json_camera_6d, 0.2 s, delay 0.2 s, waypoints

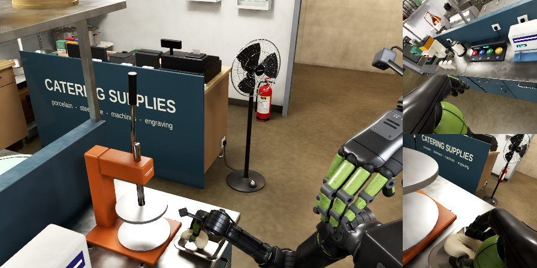R -30 347 1299, -38 74 55, 12 -55 82, 36, tips 16 21 125, 21 72 125, 4 73 125, -13 69 122, -27 69 110. L 218 91 523, 0 88 47, 93 -18 33, 96, tips 15 12 123, 21 -106 124, 4 -106 125, -13 -107 122, -28 -104 102. Camera 970, 0 -88 -47
{"right": {"position": [-0.030, 0.347, 1.299], "rotation": [-0.918, -0.377, -0.124, 0.115, -0.553, 0.825], "gripper": 0.036, "thumb": [0.016, 0.021, 0.125], "index": [0.021, 0.072, 0.125], "middle": [0.004, 0.073, 0.125], "ring": [-0.013, 0.069, 0.122], "little": [-0.027, 0.069, 0.110]}, "left": {"position": [0.218, 0.091, 0.523], "rotation": [-0.372, -0.436, 0.820, 0.928, -0.177, 0.327], "gripper": 0.096, "thumb": [0.015, 0.012, 0.123], "index": [0.021, -0.106, 0.124], "middle": [0.004, -0.106, 0.125], "ring": [-0.013, -0.107, 0.122], "little": [-0.028, -0.104, 0.102]}}

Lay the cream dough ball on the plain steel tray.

{"right": {"position": [-0.008, 0.363, 1.298], "rotation": [-0.922, -0.369, -0.120, 0.114, -0.551, 0.827], "gripper": 0.021, "thumb": [0.015, 0.024, 0.125], "index": [0.021, 0.070, 0.125], "middle": [0.004, 0.073, 0.125], "ring": [-0.012, 0.066, 0.122], "little": [-0.027, 0.069, 0.110]}, "left": {"position": [0.219, 0.091, 0.523], "rotation": [-0.372, -0.436, 0.819, 0.928, -0.176, 0.328], "gripper": 0.096, "thumb": [0.015, 0.012, 0.123], "index": [0.021, -0.106, 0.124], "middle": [0.004, -0.106, 0.125], "ring": [-0.013, -0.107, 0.122], "little": [-0.028, -0.104, 0.102]}}
